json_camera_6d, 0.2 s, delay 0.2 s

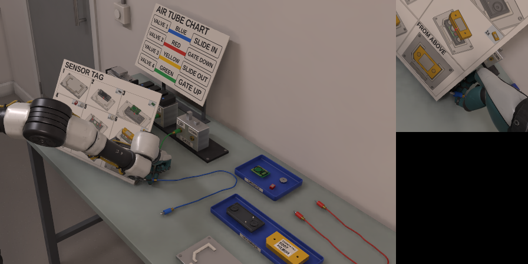R -147 145 1577, -6 84 55, 28 -51 81, 11, tips 15 31 125, 24 55 126, 6 58 126, -10 40 66, -21 39 60. Base. Camera 1858, 4 -84 -54
{"arm": {"position": [-0.147, 0.145, 1.577], "rotation": [-0.959, -0.203, 0.198, 0.276, -0.510, 0.814], "gripper": 0.011, "thumb": [0.015, 0.031, 0.125], "index": [0.024, 0.055, 0.126], "middle": [0.006, 0.058, 0.126], "ring": [-0.010, 0.040, 0.066], "little": [-0.021, 0.039, 0.060]}, "base": [0.000, 0.000, 0.000]}

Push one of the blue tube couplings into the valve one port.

{"arm": {"position": [-0.144, 0.136, 1.574], "rotation": [-0.922, -0.257, 0.288, 0.381, -0.488, 0.785], "gripper": 0.000, "thumb": [0.017, 0.051, 0.119], "index": [0.022, 0.048, 0.122], "middle": [0.006, 0.050, 0.122], "ring": [-0.010, 0.040, 0.063], "little": [-0.020, 0.039, 0.057]}, "base": [0.000, 0.000, 0.000]}
